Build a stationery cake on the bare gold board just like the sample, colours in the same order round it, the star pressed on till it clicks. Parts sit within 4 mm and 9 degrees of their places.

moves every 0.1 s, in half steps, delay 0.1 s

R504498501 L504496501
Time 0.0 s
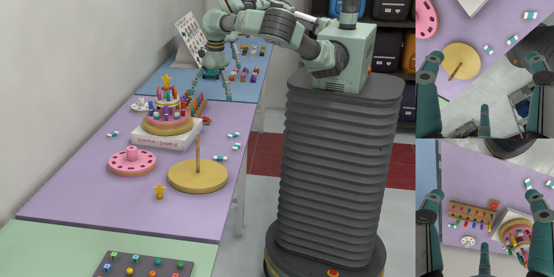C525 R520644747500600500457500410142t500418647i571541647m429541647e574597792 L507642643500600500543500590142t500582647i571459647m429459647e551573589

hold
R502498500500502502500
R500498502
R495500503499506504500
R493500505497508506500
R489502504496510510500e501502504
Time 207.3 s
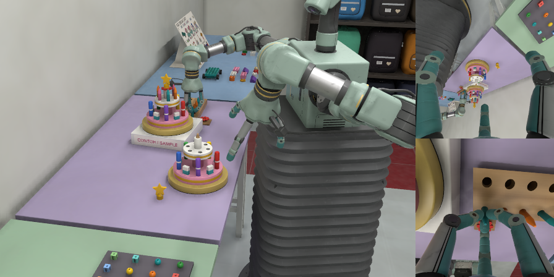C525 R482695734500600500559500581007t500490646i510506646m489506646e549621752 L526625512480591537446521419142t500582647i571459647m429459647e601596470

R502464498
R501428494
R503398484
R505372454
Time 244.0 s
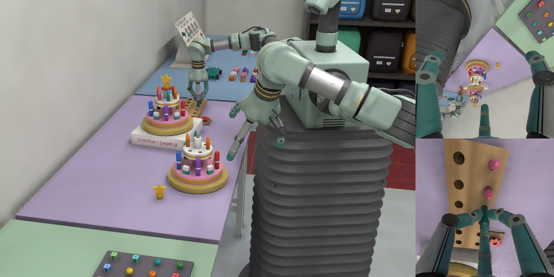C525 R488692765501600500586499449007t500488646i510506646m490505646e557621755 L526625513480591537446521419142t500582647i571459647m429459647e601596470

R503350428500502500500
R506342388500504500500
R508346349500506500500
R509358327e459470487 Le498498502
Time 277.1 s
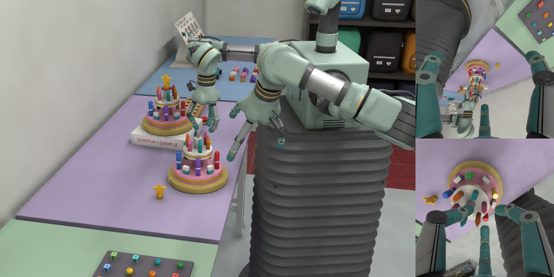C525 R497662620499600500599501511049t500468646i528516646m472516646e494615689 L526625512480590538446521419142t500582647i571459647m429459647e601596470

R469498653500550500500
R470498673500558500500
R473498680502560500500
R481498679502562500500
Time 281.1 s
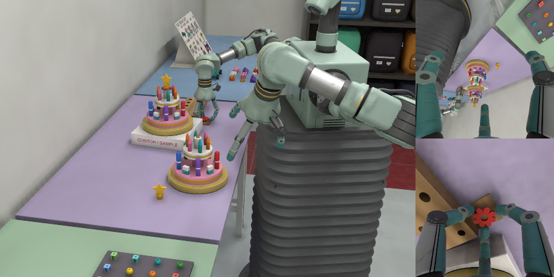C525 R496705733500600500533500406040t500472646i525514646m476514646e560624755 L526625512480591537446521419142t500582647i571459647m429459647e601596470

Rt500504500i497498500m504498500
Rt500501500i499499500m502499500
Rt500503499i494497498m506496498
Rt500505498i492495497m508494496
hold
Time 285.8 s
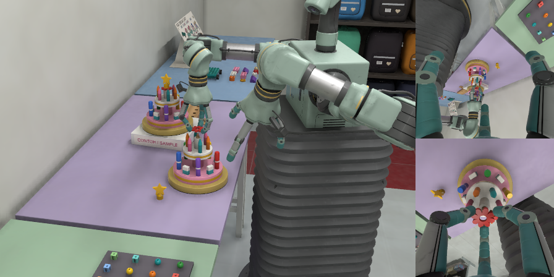C525 R493663610498600498597502525036t500474646i521513646m477512647e493615681 L526625512480590537446521419142t500582647i571459647m429459647e601596470

R502520502t500505498i499498500m505495498
R502520502
R502520502
R502518502t500506498
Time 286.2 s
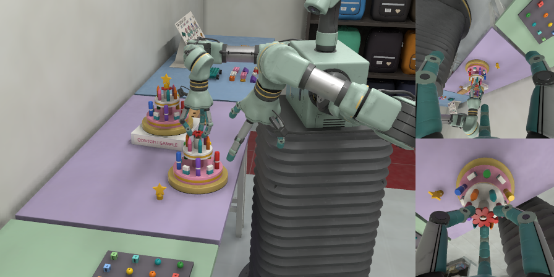C525 R493667610499600497597502525036t500474646i522512646m477513647e493618681 L526625512480590537446521419142t500582647i571459647m429459647e601596470

hold
hold
hold
hold
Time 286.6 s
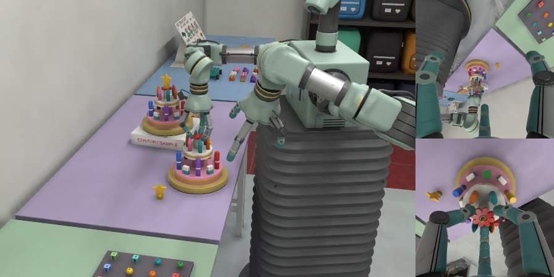C525 R493669610499600497597502525036t500474646i522512646m477513647e493619681 L526625512480590537446521419142t500582647i571459647m429459647e601596470

Rt500503499i499499500m503497499
Rt500501500i499500500m501500500
Rt500498500i501501500m499501500
Rt500497500i503501500m497501500
Rt500496500i504502500m496501500
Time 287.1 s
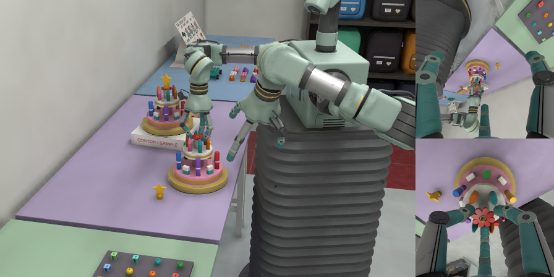C525 R493669610499600497597502525040t500471647i523513647m476514647e493619681 L526625512480590537446521419142t500582647i571459647m429459647e601596470

Rt500494500i506503500m494503500
R504498503t500496500i505503500m496503500
hold
hold
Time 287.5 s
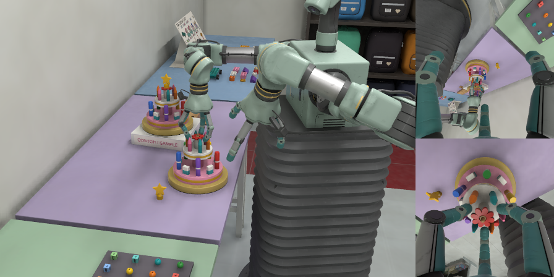C525 R493669610499600497597502525051t500466647i529516647m471517647e493619681 L526625512480590537446521419142t500582647i571459647m429459647e601596470

R502498502
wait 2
R502494502
R502492502
R502488502
R502486502
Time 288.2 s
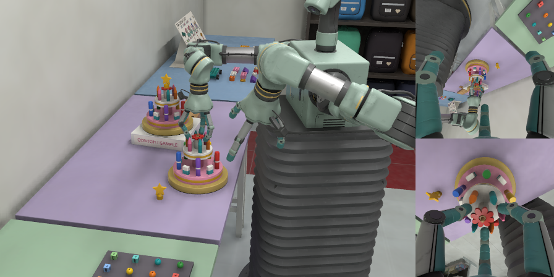C525 R493668610499600497597502525052t500466647i530517647m470517647e493618681 L526625512480590537446521419142t500582647i571459647m429459647e601596470

R502484502
R502480502
R502478502
R502476500
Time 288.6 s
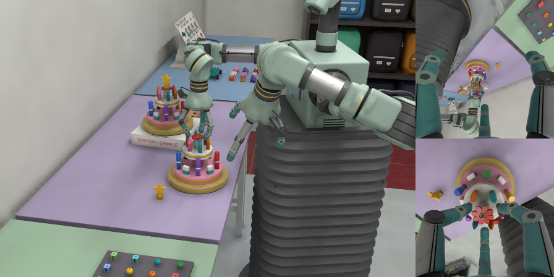C525 R493666610499600497597502525052t500466647i530517647m470517647e493616681 L526625512480590537446521419142t500582647i571459647m429459647e601596470

R502478500
R502480500
R498482498t500505500i495498500m505497500
R490484488500496500500
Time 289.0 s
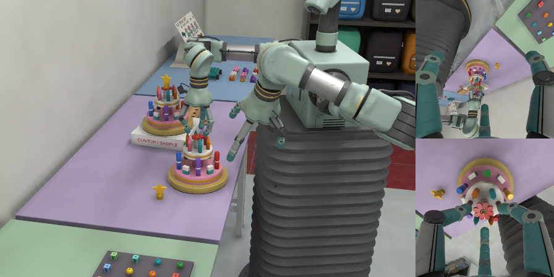C525 R492662609499600497597502525050t500467647i529516647m471517647e493614681 L526625512480590537446521419142t500582647i571459647m429459647e601596470

R470486463500490500500t500502500i498499500m502499500
R442490432500480500500t500504499i495497498m506497498e494488424
R416498402502474500500t500501500i499499500m501499500
R399510385502470500500t500503499i496497498m505497498
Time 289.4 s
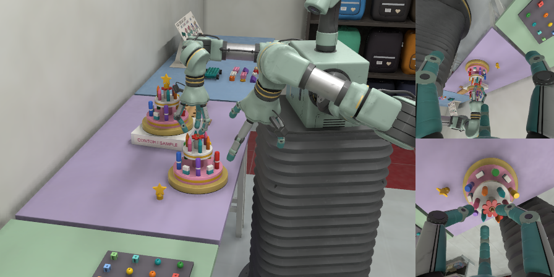C525 R486661602499600497595501531040t500472646i524514646m476514646e492612670 L526625512480591537446521419142t500582647i571459647m429459647e601596470

R396530380502470500500t500500501i501500501m499500501
R402564389502470500500
R416596406502474502500i501501501m498501501
R440624434502480502500
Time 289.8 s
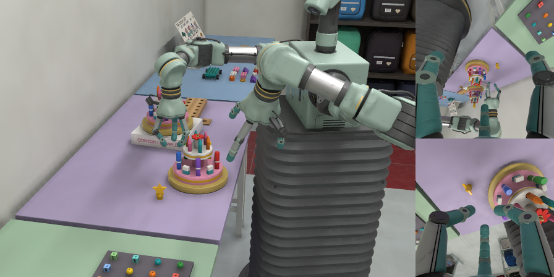C525 R467670580501600500587499549039t500472647i524514647m476513647e494613646 L526625512480591537446521419142t500582647i571459647m429459647e601596470

R462628459499488504500
R483610481
R495578495
R502540500
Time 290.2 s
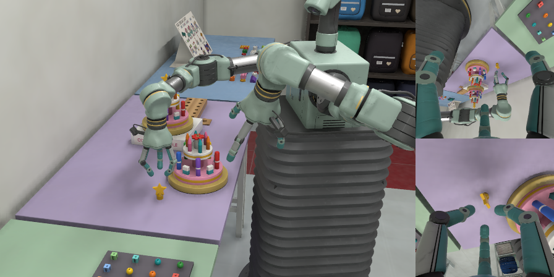C525 R462689575500600500584500554040t500472647i524514647m476514647e497625636 L526625512480591537446521419142t500582647i571459647m429459647e601596470

hold
hold
hold
R501512504500502500500
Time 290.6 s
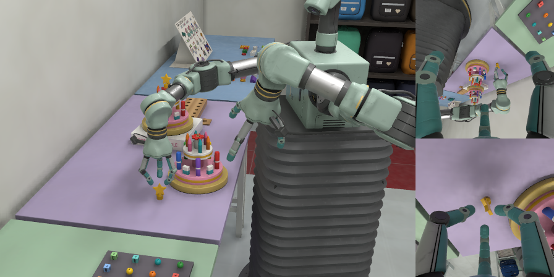C525 R462691575500600500584500554040t500472647i524514647m476514647e497626637 L526625512480590537446521419142t500582647i571459647m429459647e601596470

R499526506
R499534506
R501532504
R504528503
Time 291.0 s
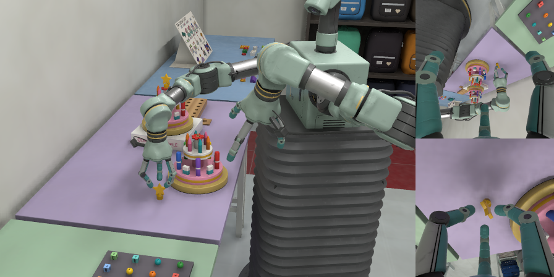C525 R462696575500600500585500553040t500472647i524514647m476514647e498629636 L526625512480590537446521419142t500582647i571459647m429459647e601596470

R504522503
hold
hold
hold
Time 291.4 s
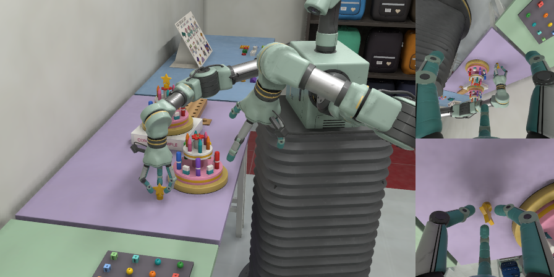C525 R462699575500600500585500553040t500472647i524514647m476514647e498631636 L526625512480590537446521419142t500582647i571459647m429459647e601596470

Rt500505500i496498500m504498500
Rt500506500m505497500
Rt500506500i496497500m505497500
Rt500506500i496497500m505497500
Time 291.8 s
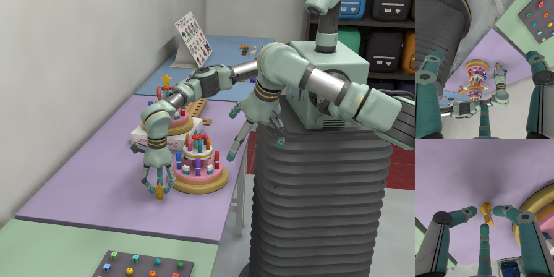C525 R462699575500600500585500553029t500479647i520511647m481511647e498631636 L526625512480590537446521419142t500582647i571459647m429459647e601596470

Rt500506500i496497500m505497500
Rt500506500i495498500m505497500
Rt500506500i495498500m505497500
Rt500506500i495498500m505497500
